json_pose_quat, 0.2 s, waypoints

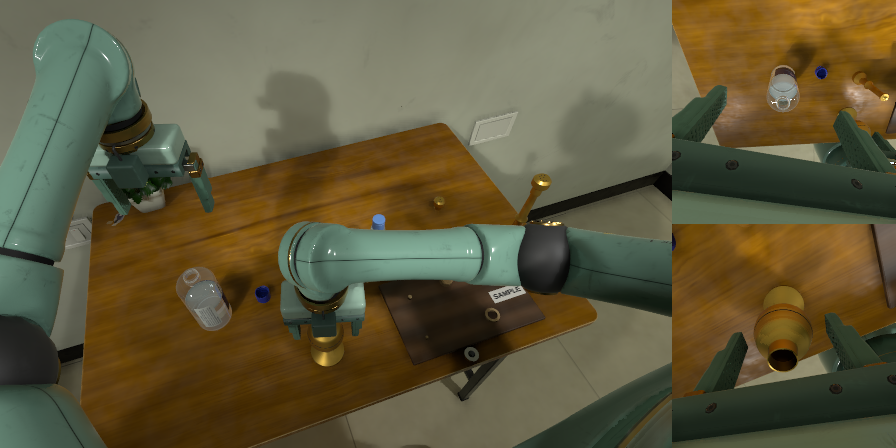R 409 115 90, 0 0 -100, -33 -94 0, 80. L 601 276 262, 0 0 -100, -36 -93 0, 110. Camera 169 181 678, 57 -22 -79, -38 -92 -2
{"right": {"position": [0.409, 0.115, 0.090], "rotation": [0.002, -0.986, 0.167, 0.000], "gripper": 0.080}, "left": {"position": [0.601, 0.276, 0.262], "rotation": [0.000, 0.983, -0.185, -0.002], "gripper": 0.110}}

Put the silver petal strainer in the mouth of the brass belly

{"right": {"position": [0.409, 0.111, 0.145], "rotation": [0.001, -0.986, 0.167, 0.001]}}
